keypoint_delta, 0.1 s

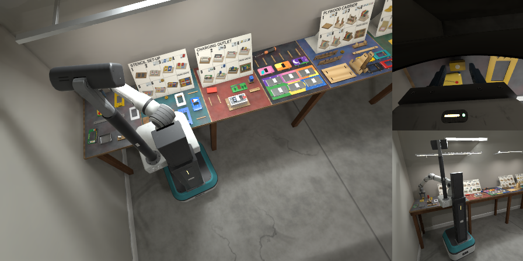R -875 1192 911, 0 100 0, 97 0 26, 56. Base. Camera 1226, -8 90 43, 100 9 0

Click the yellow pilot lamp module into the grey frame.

R500507501501501500501501500 B500500500
